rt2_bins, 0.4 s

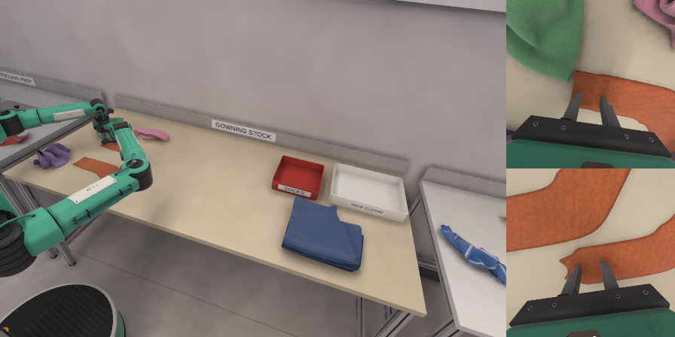R 667 51 27, 0 1 -100, 71 70 1, 36. L 752 323 28, 0 0 -100, 22 -98 0, 36. Base. Camera 12 -966 901, 70 35 -62, 49 -87 7

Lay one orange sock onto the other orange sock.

0 128 128 126 128 128 128 172 128 128 127 128 128 128 173 128 128 128
